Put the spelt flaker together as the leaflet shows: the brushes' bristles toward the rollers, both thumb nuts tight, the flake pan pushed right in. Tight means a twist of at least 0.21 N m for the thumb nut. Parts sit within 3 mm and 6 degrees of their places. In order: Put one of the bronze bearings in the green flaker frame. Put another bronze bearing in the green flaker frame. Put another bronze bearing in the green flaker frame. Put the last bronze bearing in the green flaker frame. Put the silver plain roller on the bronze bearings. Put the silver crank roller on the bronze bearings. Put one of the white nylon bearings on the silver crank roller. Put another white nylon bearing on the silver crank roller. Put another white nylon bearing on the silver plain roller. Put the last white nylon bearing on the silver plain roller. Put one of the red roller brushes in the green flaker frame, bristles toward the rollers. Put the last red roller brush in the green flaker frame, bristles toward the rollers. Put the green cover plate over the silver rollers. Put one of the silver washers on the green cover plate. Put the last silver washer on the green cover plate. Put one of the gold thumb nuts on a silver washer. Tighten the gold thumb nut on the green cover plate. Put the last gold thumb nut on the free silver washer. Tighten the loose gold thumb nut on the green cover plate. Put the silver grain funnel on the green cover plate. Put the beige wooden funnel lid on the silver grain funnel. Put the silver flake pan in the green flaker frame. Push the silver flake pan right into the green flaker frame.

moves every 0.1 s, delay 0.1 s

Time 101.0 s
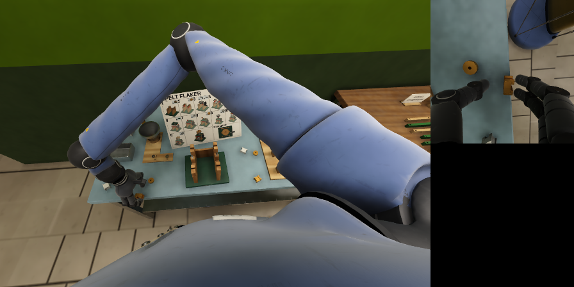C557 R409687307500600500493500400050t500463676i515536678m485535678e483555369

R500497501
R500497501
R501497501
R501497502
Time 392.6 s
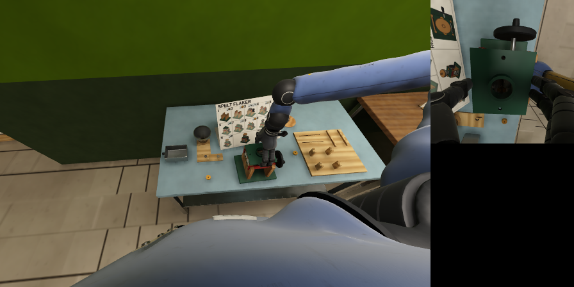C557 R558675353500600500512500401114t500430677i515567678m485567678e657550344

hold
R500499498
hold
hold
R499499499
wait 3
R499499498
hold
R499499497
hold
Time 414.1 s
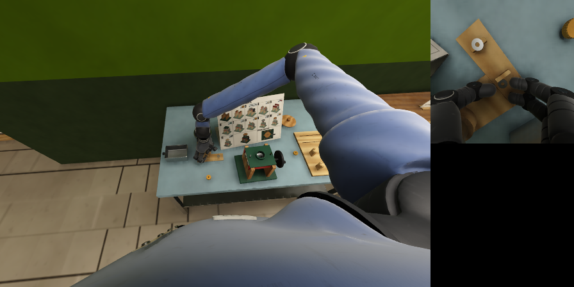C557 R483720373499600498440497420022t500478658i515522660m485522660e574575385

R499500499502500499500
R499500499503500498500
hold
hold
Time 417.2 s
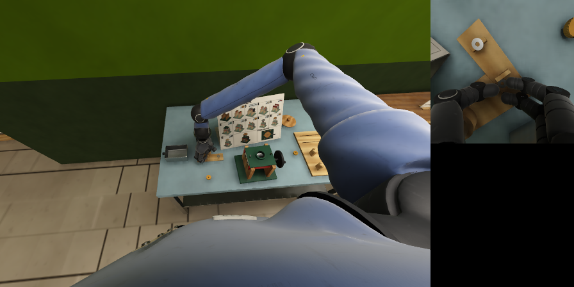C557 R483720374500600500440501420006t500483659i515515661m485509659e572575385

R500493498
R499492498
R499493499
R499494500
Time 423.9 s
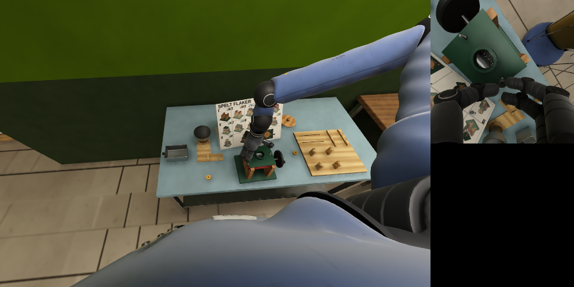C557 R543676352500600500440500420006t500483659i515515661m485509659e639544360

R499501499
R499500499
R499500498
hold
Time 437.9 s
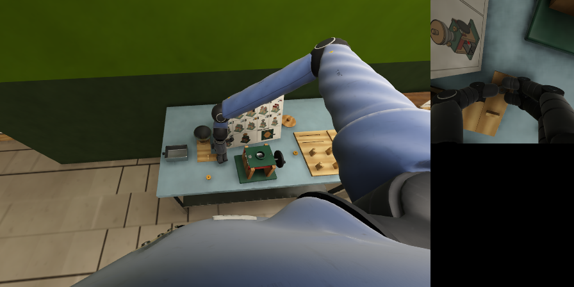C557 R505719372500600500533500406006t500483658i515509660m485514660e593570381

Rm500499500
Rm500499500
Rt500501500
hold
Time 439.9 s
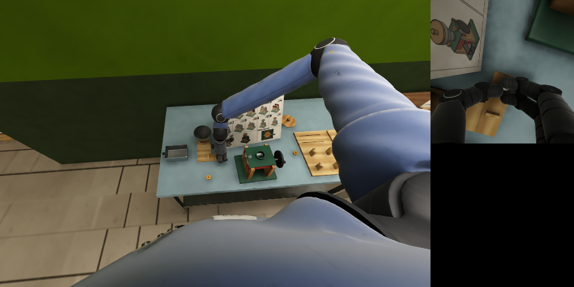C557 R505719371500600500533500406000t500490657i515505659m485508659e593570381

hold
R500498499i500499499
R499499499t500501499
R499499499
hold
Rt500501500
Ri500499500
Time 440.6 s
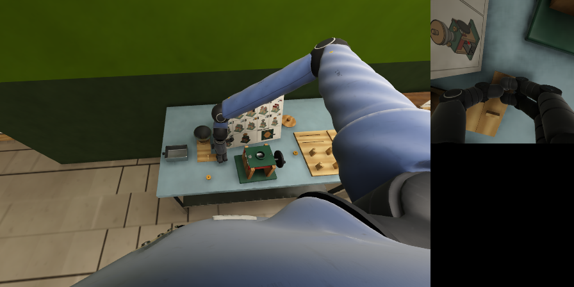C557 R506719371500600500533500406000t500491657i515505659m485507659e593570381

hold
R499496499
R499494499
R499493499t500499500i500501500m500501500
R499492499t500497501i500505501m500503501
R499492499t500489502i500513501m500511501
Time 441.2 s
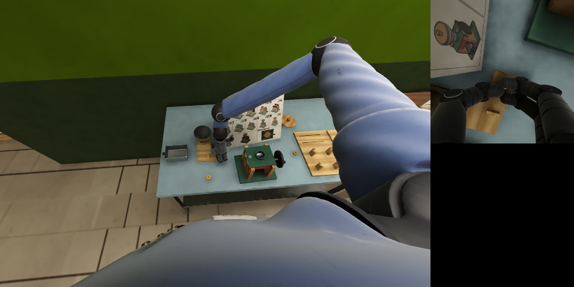C557 R505717371500600500533500406000t500491657i515505659m485507659e594569381

R500493499t500496501i500506500m500505501
R500494498t500490500i500512500m500511500
Rt500489500i500512500m500512500
R499497499
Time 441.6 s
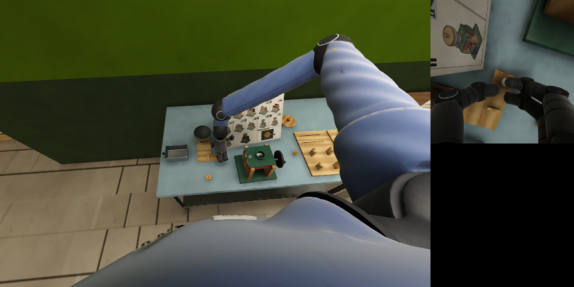C557 R505715371500600500533500406009t500484659i515515660m485515660e594567381

hold
hold
hold
R501500497499500499500
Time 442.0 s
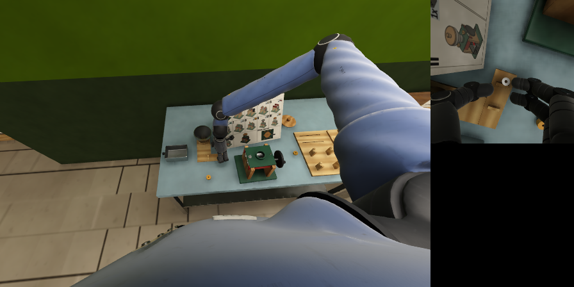C557 R505714371500600500533500406030t500473659i515525660m485526660e594567381

R502501495498500499500
R503501493497500499500
R505501491496500498500
R506501490495500498500
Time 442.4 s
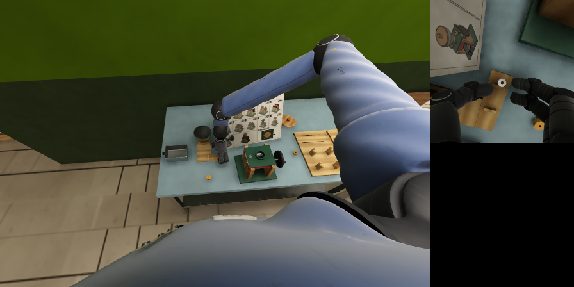C557 R507715369501600497533496406030t500473659i515526660m485526660e594567381

R506502489494500498500
R505502489494500498500
R504502491496500498500
R503502493497500499500
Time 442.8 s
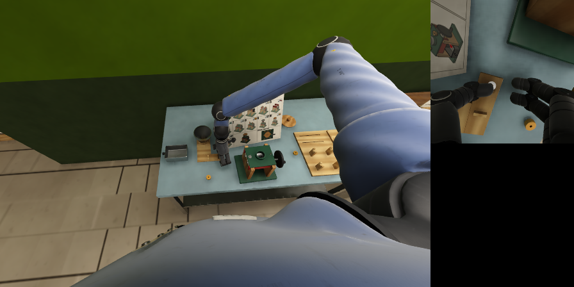C557 R509716365504599488533488406030t500473659i515526660m485526660e594569381

R501502494
R500501496
hold
hold
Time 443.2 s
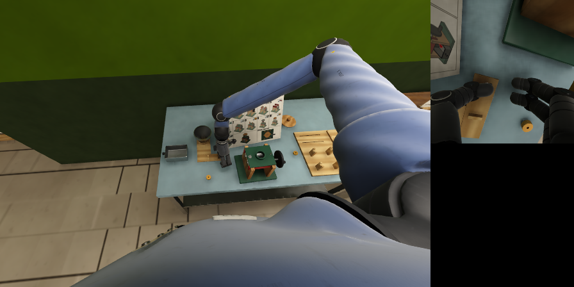C557 R510717363504599487533486407030t500473659i515526660m485526660e594570381

R499499499
R498500500
R498500500
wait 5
R499500499
hold
Rt500499500
hold
hold
hold
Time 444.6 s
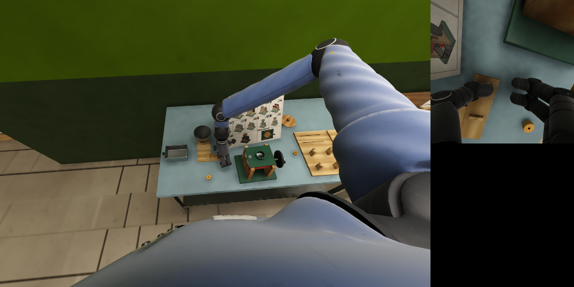C557 R510718364504599487533486406030t500473658i515526660m485526660e594570381

hold
R500500499t500499501
hold
R501499499
hold
R500500499t500499501
R500500499
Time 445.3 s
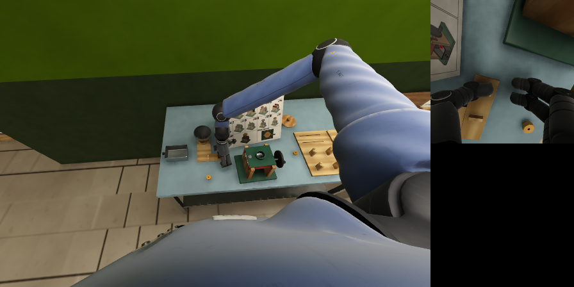C557 R510718364504599487533486407031t500473659i515526660m485526660e595570381

Rt500501500
Rt500501500
R500500498
hold
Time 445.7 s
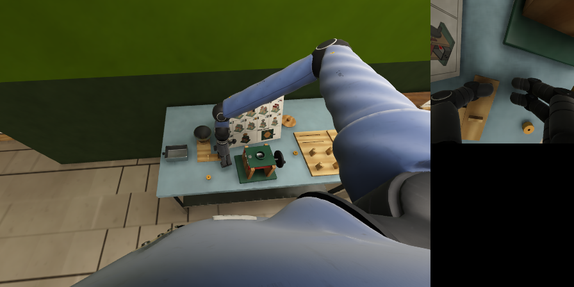C557 R511718364504599487533486407030t500473659i515526660m485526660e595570381

R501499499
Rt500499500
R500500499
R500500499
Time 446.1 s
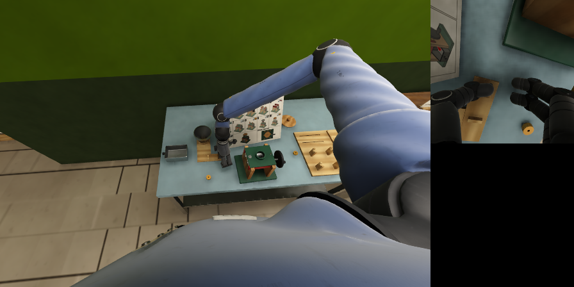C557 R511718364504599487533486407030t500473659i515526660m485526660e595570381

hold
R500500499
R500500499
Rt500500501
R501499499
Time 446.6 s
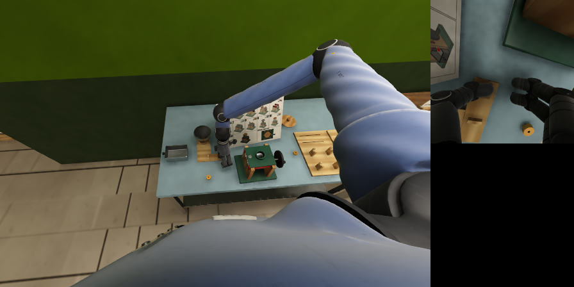C557 R511719364504599487533486407030t500473658i515526660m485526660e595571381

hold
hold
R500500499
hold
hold
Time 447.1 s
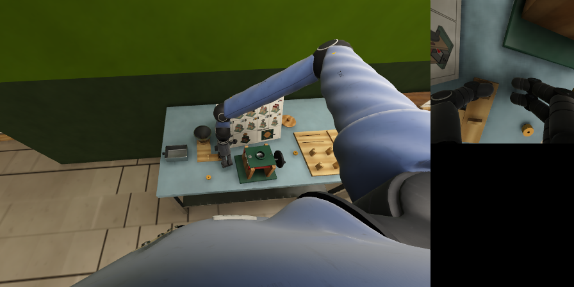C557 R512719364504599487533486407030t500473658i515526660m485526660e596571380

hold
Rt500499501
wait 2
R499497499
R498495498t500498501
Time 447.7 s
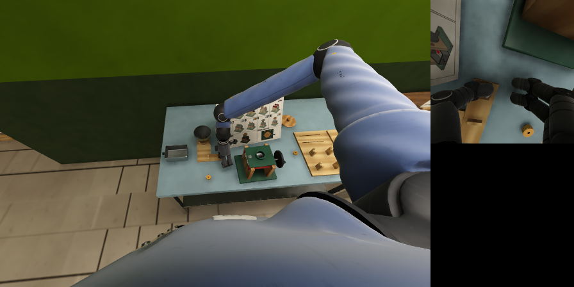C557 R512719364504599487533486406030t500474659i515526660m485526660e596571380

R496494498t500499500
R494494498t500500499
R493495498
R493496497
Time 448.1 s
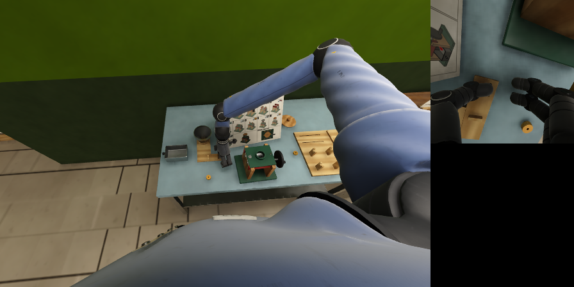C557 R511717364504599487533486406031t500472659i515526660m485526660e595570381

R492497497
R492498498
R492500498
R492500497
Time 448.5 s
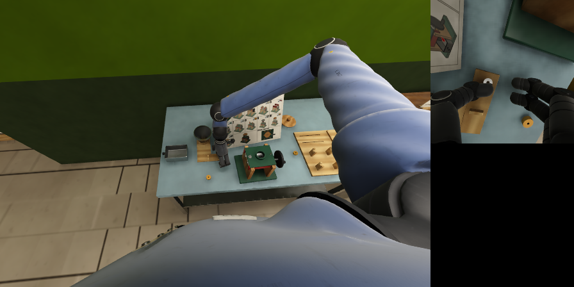C557 R508716363504599487533486407030t500473658i515526660m485526660e593570381

R494502497
R497503499
R500502499
R503499499
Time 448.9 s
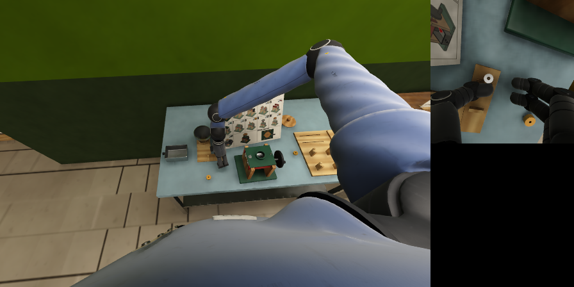C557 R506718363504599486533486407030t500473658i515526660m485526660e591571382

R504499499t500500501
R503499500
hold
Rt500499501
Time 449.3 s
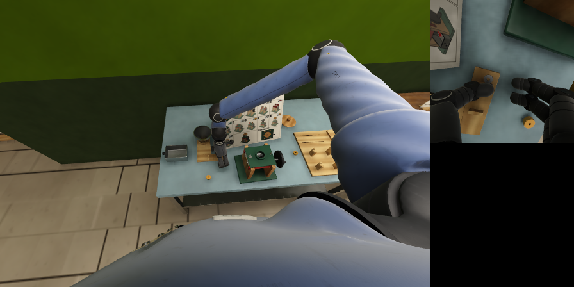C557 R507718363504599487533486407030t500473658i515526660m485526660e592571381

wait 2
R501499499
R502499499
R504499499
R505500500t500499501
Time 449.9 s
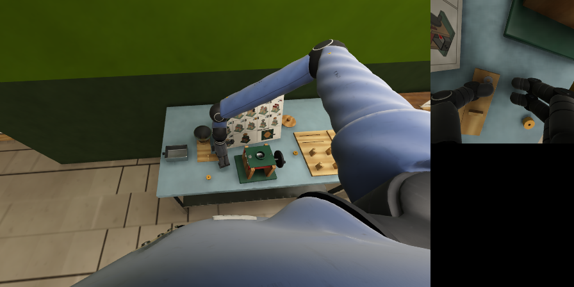C557 R508718363504599487533486407030t500473659i515526660m485526660e593571381

R504501500
R503502499
R503503499
R502504499t500499500
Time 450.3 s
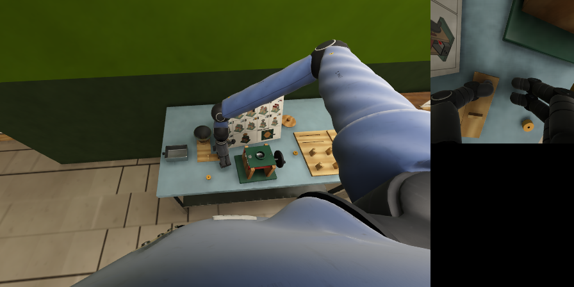C557 R509718363504599487533486406030t500473659i515526660m485526660e594571381

hold
hold
hold
hold
R499500498
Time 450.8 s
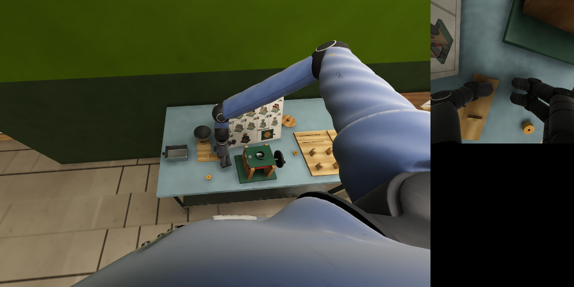C557 R510719363504599487533487406031t500473658i515526660m485526660e595572381

hold
R499499499t500500501
R500499499
hold
R501500499
hold
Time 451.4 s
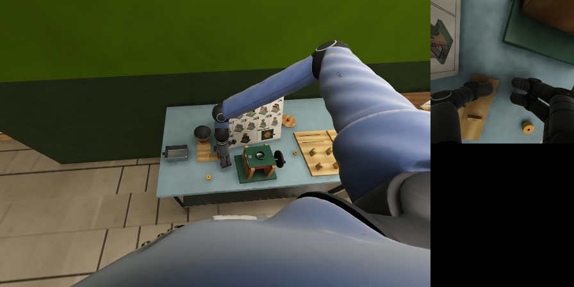C557 R510718363504599487533486406031t500472659i515526660m485526660e595571381

R501499499
hold
R500499499t500501500
R500499499
R501499499
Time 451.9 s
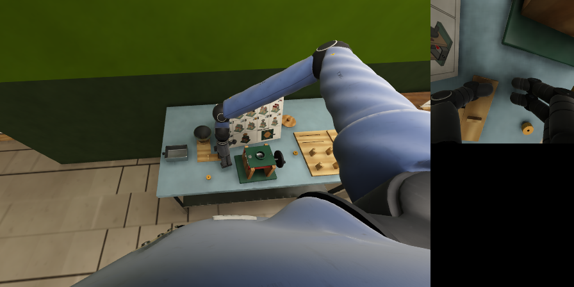C557 R511718363504599487533486406031t500473659i515526660m485526660e595571380

Rt500500499
R500500499
R500500499
hold
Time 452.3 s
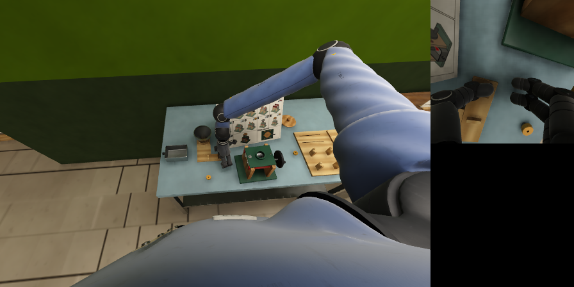C557 R511719363504599487533486407030t500473658i515526660m485526660e596571380

hold
hold
R499497499
R499495500
R499495503502499500500t500502499i500498499m500498499
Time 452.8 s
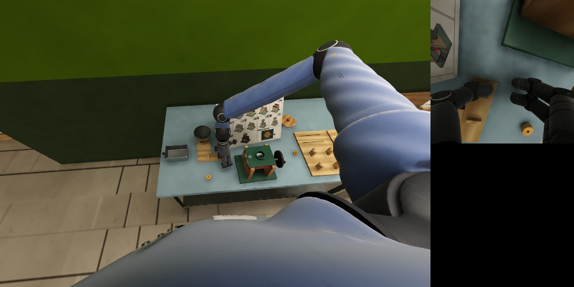C557 R511718363504599487533486407030t500473658i515526660m485526660e596571380

R499497506505499501500t500503500i500497500m500497500
R499498508506498502500t500501500i500499500m500499500
R500499508507498502500t500502501i500497501m500498501
R500500508507498502500t500500501i500499500m500499500
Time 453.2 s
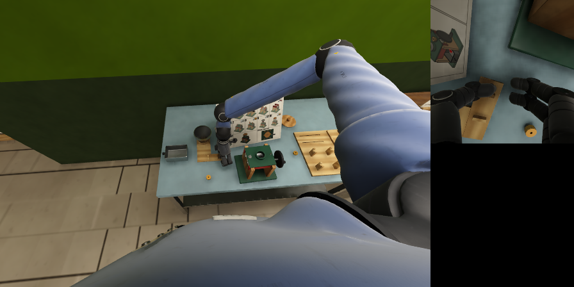C557 R511718367503600493535493407026t500475658i515524660m485524660e597570380

R499500506505499502500t500501499i500498499
R498500504503499502500t500500499i500499500
R498502503502499501500t500502499i500498499m500498499
R498502502t500500501i500499500m500499500
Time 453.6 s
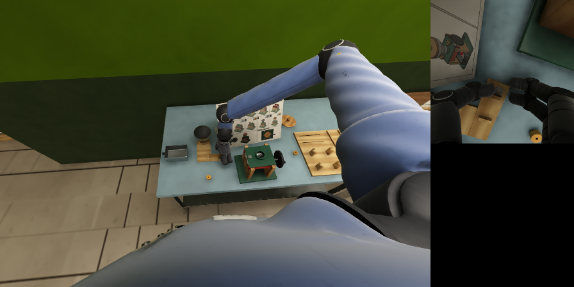C557 R511718370500600500537500407024t500476658i515522660m485523660e599570379

R498501501t500502500i500498500m500498500
Rt500502500i500498500m500498500
Rt500501500i500499500m500499500
Ri500501501
hold
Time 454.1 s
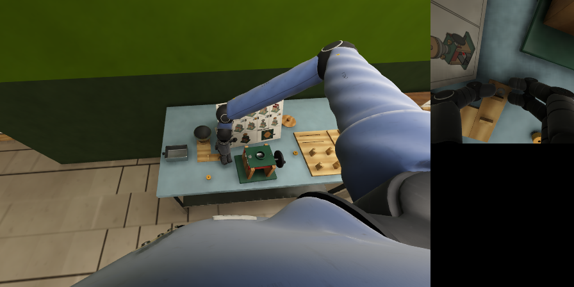C557 R511719371500600500537500407020t500478658i515520660m485521659e599571379

Ri500501500
R498499499501501500500
R497499499501502500500i500499499
R497499498500503500500t500502499i500498499m500499500
R497499498500503500500t500500501i500500501m500501500
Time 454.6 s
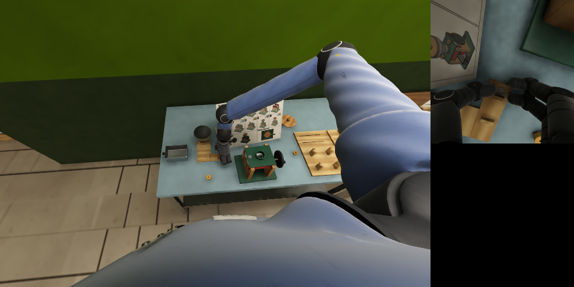C557 R510719371500600501535501406021t500478658i515521660m485521659e599571379

R497500499500503500500t500502500i500499500m500499500
R498500499t500502499i500498499m500498499
Rt500503499i500498499
R499499499t500500501i500500501m500500501
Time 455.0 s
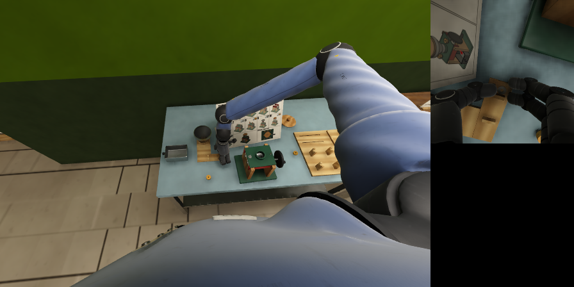C557 R509720370500600501532501405017t500480658i515519659m485520659e598572379

Rt500499501i500501501
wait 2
R499499499
hold
R499500498
hold
R499500499
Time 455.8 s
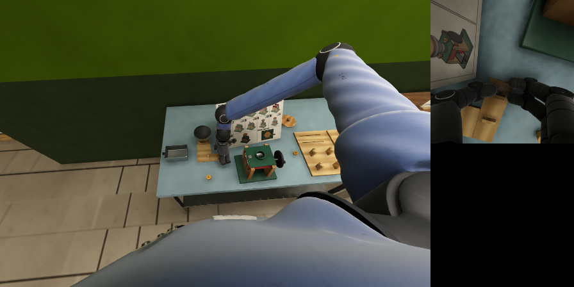C557 R509720370500600501532501405018t500479659i515519660m485520660e598572379

hold
hold
R499500499
hold
hold
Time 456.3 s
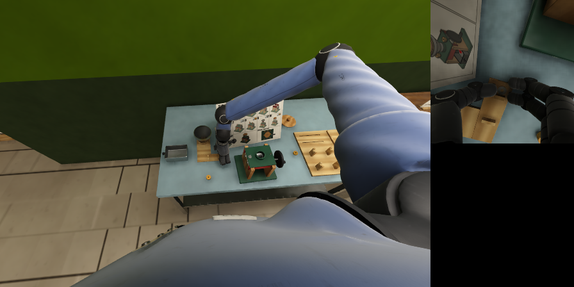C557 R509720370500600501532501405018t500479658i515520660m485520660e598573379

Rt500499500
hold
Rm500499500
Rt500499501
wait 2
Rt500504500i500496500m500496500
R500500499t500505500i500495500m500495500
Ri500495500m500495500
R499499499t500504500i500495500m500495500
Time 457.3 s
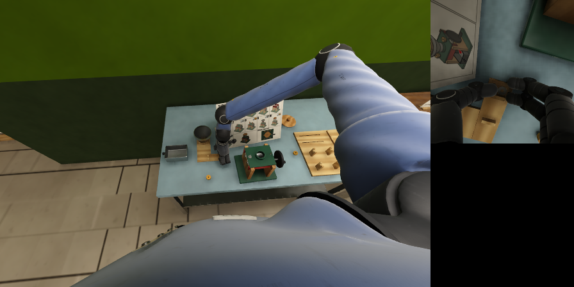C557 R509721371500600501532501405013t500481659i515517660m485517660e598573379

R499499499t500498500i500495500m500501500
Ri500495500
Ri500495500
Rt500501500i500500499m500499500
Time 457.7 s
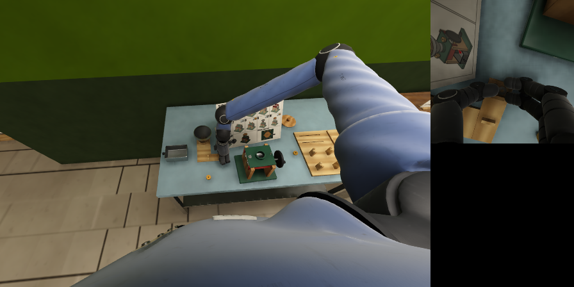C557 R509720371500600501532501405009t500482659i515511660m485516660e598573379

Rt500503499i500500499m500498500
hold
hold
hold
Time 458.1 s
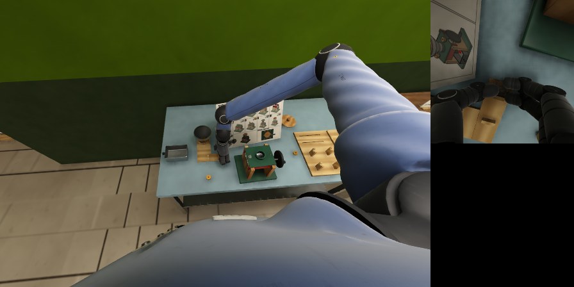C557 R509721370500600501532501405007t500483658i515510659m485516660e598573379

hold
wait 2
R500499498
hold
hold
